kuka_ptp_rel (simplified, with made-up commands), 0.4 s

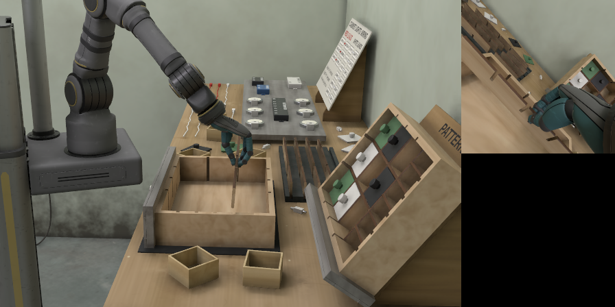R joints 67 16 6 111 47 32 -78, 346 -353 129, 2 -1 -100, 94 -34 2, 0, tips 13 34 104, 18 45 105, 4 46 105. Torso joints 530. Base. Camera -85 -1601 593, 30 90 -32, 95 -31 1

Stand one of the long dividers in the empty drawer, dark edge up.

PTP_REL {A1 3.07, A2 -0.17, A3 2.53, A4 2.98, A5 7.93, A6 -2.27, A7 -9.01}
